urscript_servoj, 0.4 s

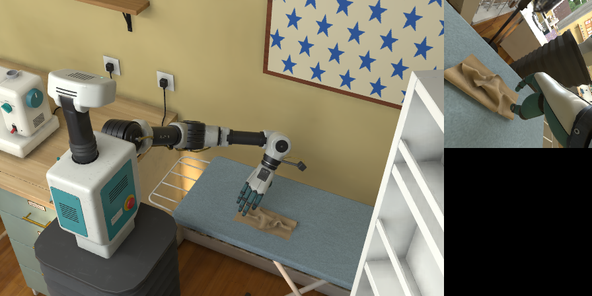R joints 167 123 56 -83 -111 111, -312 -477 92, 23 -1 -97, 1 100 0, 57, tips 15 32 125, 21 79 125, 4 128 120, -14 125 114, -32 114 95. Torso joints 447. Camera -783 784 1490, 33 -68 -65, -90 -44 1
servoj([2.9130, 2.1467, 0.9753, -1.4464, -1.9388, 1.9348])
rq_move(104)
set_thumb([0.015, 0.032, 0.125])
set_index([0.021, 0.079, 0.125])
set_middle([0.004, 0.128, 0.120])
set_ring([-0.014, 0.125, 0.114])
set_little([-0.032, 0.114, 0.095])
set_torso([0.447])

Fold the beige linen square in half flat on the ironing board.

servoj([2.9197, 2.1732, 0.9225, -1.3837, -1.9787, 2.1779])
rq_move(102)
set_middle([0.004, 0.128, 0.119])
set_little([-0.033, 0.114, 0.096])
